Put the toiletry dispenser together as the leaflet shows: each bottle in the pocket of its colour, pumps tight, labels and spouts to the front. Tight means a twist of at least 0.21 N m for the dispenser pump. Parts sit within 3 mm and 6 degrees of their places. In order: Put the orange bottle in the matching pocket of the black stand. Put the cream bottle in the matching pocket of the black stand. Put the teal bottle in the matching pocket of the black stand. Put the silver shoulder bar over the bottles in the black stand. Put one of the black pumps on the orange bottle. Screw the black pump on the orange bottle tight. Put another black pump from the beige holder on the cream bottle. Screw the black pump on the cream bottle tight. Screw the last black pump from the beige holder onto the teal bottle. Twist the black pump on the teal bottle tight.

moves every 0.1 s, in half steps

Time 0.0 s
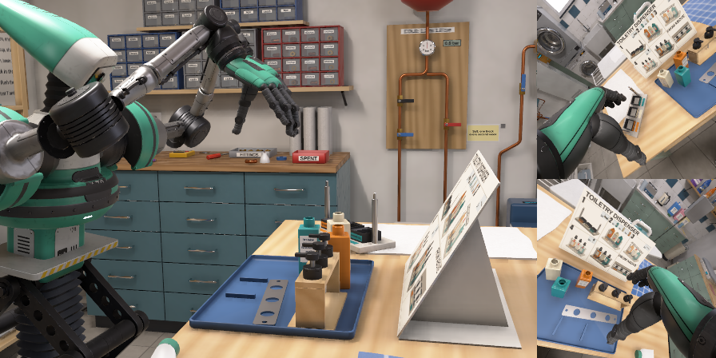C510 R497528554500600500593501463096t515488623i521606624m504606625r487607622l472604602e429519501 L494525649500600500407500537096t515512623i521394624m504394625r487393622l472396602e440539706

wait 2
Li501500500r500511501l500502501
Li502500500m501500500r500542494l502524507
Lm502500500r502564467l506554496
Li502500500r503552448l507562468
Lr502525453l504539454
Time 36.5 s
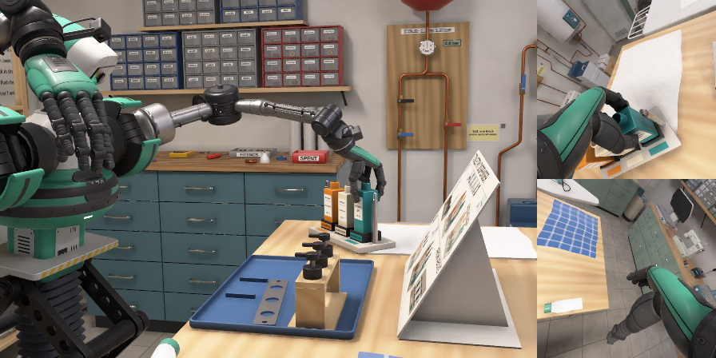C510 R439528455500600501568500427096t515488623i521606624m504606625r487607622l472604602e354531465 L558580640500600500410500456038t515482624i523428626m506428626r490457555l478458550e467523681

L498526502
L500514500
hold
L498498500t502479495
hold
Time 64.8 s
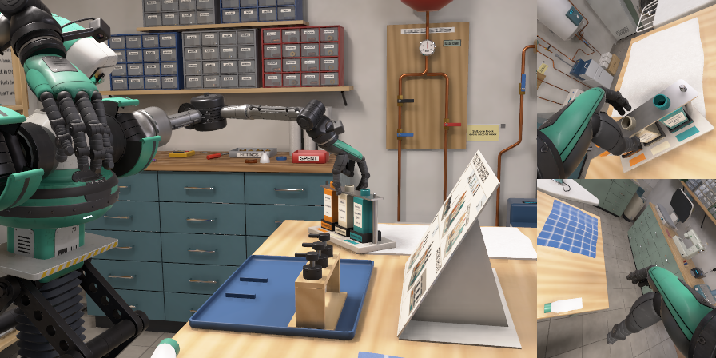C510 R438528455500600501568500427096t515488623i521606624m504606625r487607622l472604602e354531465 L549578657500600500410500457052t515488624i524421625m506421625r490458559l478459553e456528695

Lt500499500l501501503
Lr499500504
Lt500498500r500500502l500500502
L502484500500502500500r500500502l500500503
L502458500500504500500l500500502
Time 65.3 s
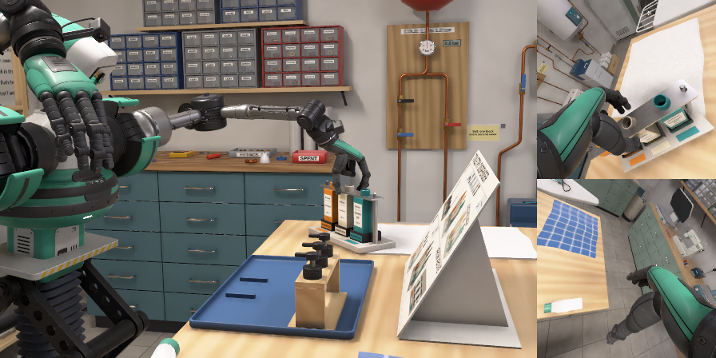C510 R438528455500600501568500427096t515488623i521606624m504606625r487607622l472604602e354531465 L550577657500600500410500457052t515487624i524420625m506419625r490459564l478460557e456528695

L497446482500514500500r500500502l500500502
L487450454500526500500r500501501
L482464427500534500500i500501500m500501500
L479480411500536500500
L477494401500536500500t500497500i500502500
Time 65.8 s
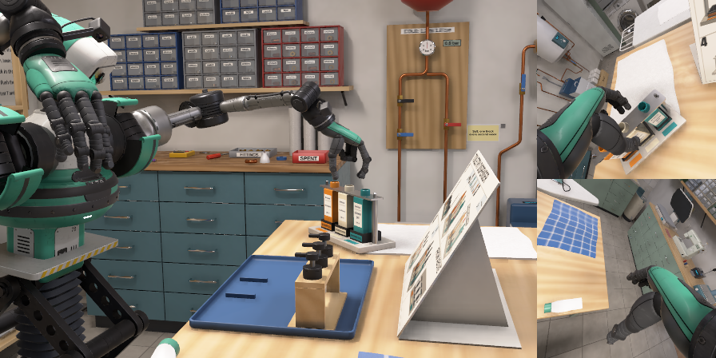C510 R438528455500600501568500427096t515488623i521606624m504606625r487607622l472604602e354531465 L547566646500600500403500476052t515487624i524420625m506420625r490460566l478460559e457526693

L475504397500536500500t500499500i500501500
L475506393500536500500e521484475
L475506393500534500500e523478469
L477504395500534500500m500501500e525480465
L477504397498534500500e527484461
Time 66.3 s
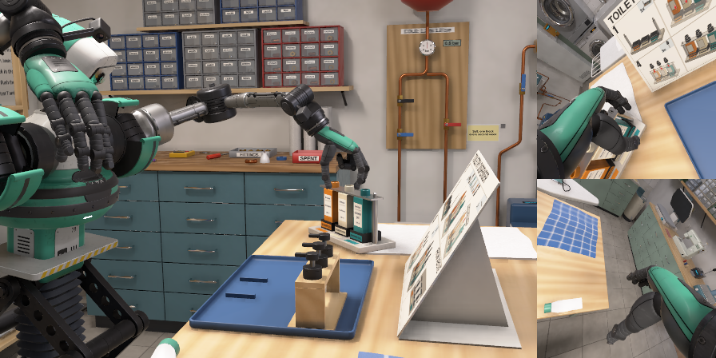C510 R438528455500600501568500427096t515488623i521606624m504606625r487607622l472604602e354532465 L540567615500600501401500512050t515486624i524421625m506420625r490460566l478460559e463521685

L475504397498534500500t500499500e527488459
L471506397498534500500e527488455
L471506397498532500500i500501500e527488451
L473504397498532500500e528490447
L475506399500534500500m500501500e528492441
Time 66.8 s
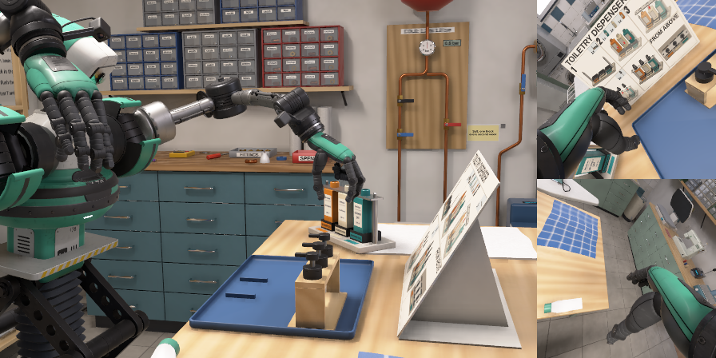C510 R438528455500600501568500427096t515488623i521606624m504606625r487607622l472604602e354531465 L533569586500600500409500542048t515485624i524422625m506421625r490460566l478460559e471518673

L475506399500534500500e524494443
L475506399498534500500t500497500i500501500e524500439
L473508399498532500500t500499500e522502435
Re496494502 L473506399498532500500t500497500i500502500m500501500e518504430
L477506401498532500500t500501500i500501500e518508428
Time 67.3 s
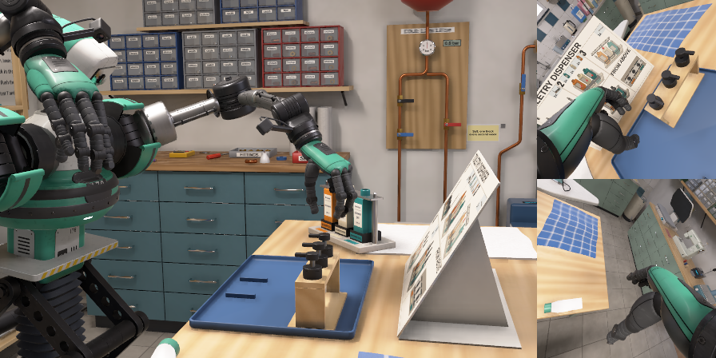C510 R438528455500600501568501427096t515488623i521606624m504606625r487607622l472604602e354531465 L526571559500600501427499568046t515483625i524423625m506422625r490460566l478460559e477517655

L482508417498526500500e514512436
L488518446500518500500t500501500i500499500e509514456
L495518472500510500500e505512478
L498504490
hold
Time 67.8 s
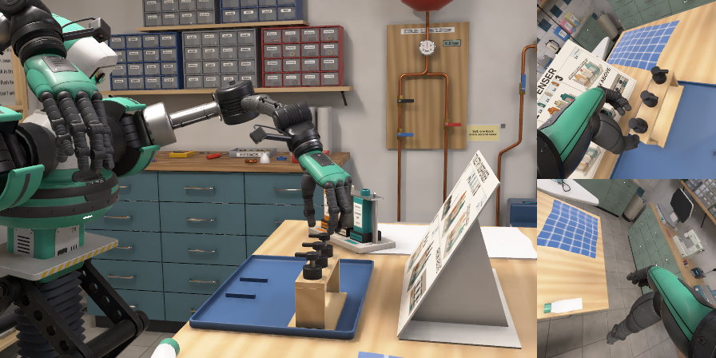C510 R438528455500600501568501427096t515488623i521606624m504606625r487607622l472604602e353531466 L523574545499600501438499579046t515484625i524423625m506423625r490460566l478460559e479520644

L500498502
hold
L500500500500478500500
L500500500500442500500
L498498498500416498500
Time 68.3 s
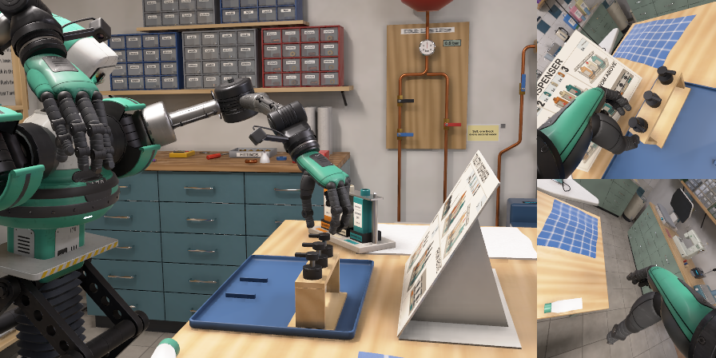C510 R438528455500600501568500427096t515488623i521606624m504606625r487607622l472604602e353531466 L523574546499600501429499570046t515484625i524422625m506423625r490460566l478460559e479517642

L498498498500408498500e486462440
L498498498500406498500
L500498498502406500500
L500500500502406500500e481496407
L500500500502406500500
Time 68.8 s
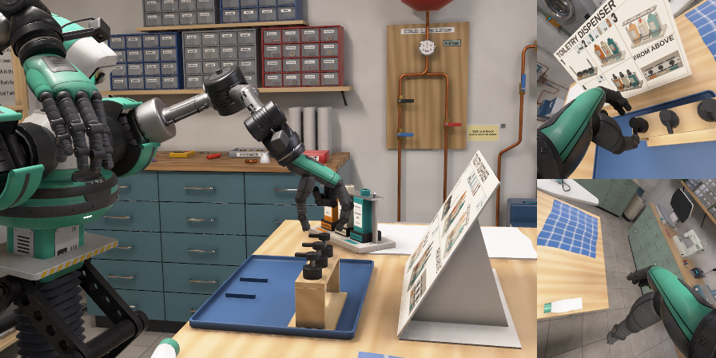C510 R438528455500600501568500427096t515488623i521606624m504606625r487607622l472604602e353531466 L523574545499600500401499484046t515484625i524422625m506423625r490460566l478460559e475512623

L500510500502426500500
L502536498502464500500
L504552500
L502552502e504520494
L500536504500500500500e500508496
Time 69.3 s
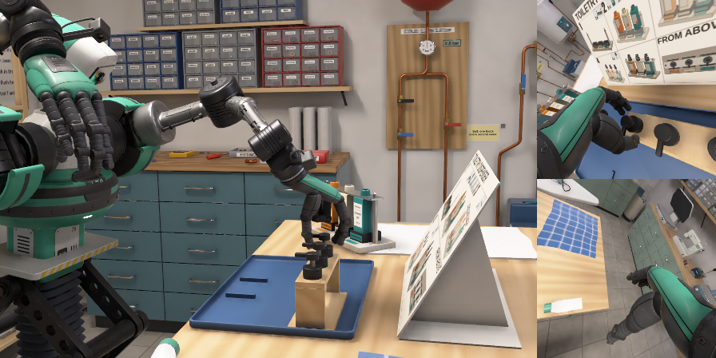C510 R438528455500600501568500427096t515488623i521606624m504606625r487607622l472604602e353531466 L524582545499600500412500453046t515484625i524422625m506423625r490460566l478460559e473518613

L498516502e500502498
Le502504500
L500498498
Lt500495500i500505500m500505500
hold
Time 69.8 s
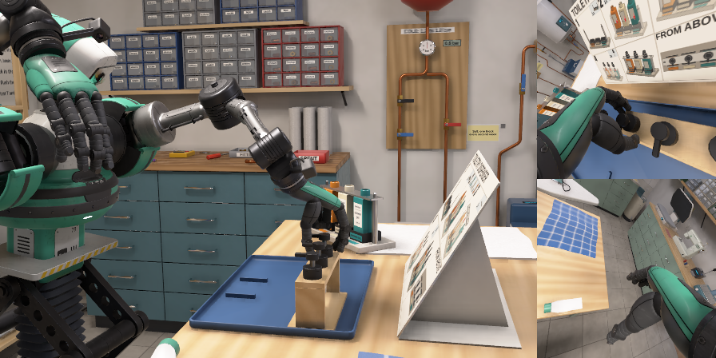C510 R438528455500600501568500427096t515488623i521606624m504606625r487607622l472604602e353531466 L524585545499600500412500453046t515484625i524422625m506423625r490460566l478460559e474519613

Lt500495500i500505500m500505500
Lt500496500i500505500m500505500
Lt500496500i500505500m500505500
Lt500496500i500505500m500505500
Lt500495500i500505500m500505500
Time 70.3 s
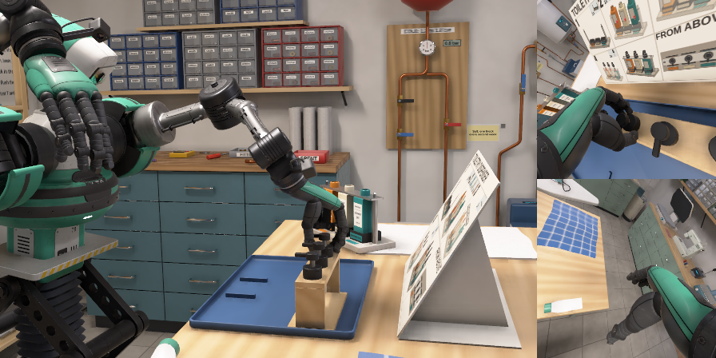C510 R438528455500600501568500427096t515488623i521606624m504606625r487607622l472604602e353531466 L524585545499600500412500453029t515476625i524432625m506433625r490460566l478460559e474519613

Lt500495500i500505500m500505500
Lt500499500i500501500m501500500
Lt500492498i499503499m500502499r500500499l501500499
L500498500t501485496i499506498m500505498r500500497l501500498
L500492500t501481495i499508498m499508497l501500497
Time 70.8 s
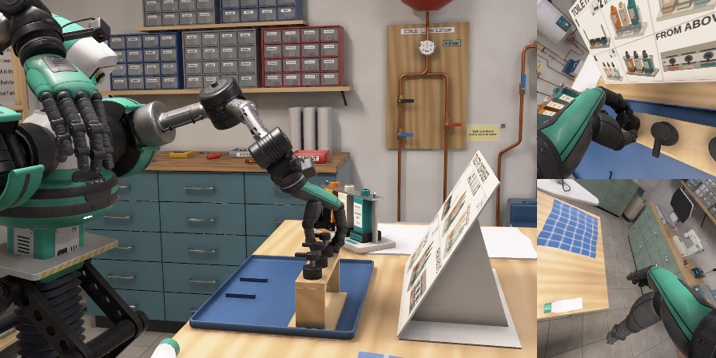C510 R438528455500600501568500427096t515488623i521606624m504606625r487607622l472604602e353531466 L524585545499600500412500453026t515474624i524433626m506434625r490460565l479460558e474519613

L498480500t502483495i499509497r500500497
L498466500t502483495i498510497m500509496r500500497l501500498
L498448500r500500497l500500498
L500430500m500509497r500500497l500500498
L502420500e486466500
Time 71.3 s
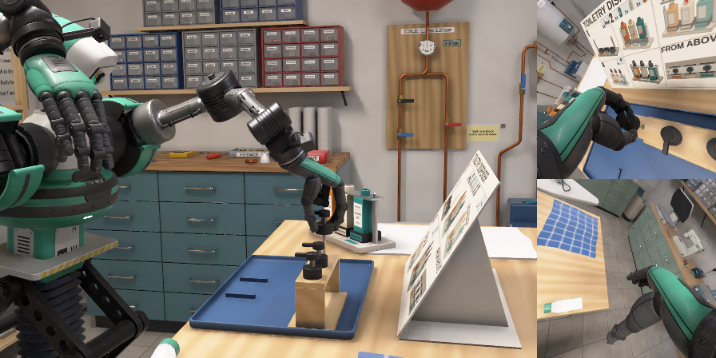C510 R438528455500600501568500427096t515488623i521606624m504606625r487607622l472604602e353531466 L524572545499600500412499453025t516474624i524433625m506435625r490460560l479460555e472515613

L502422500r500499497l500499498e484466498
L500442500
L500472500
Lr499499498l500499498
hold
L500500500
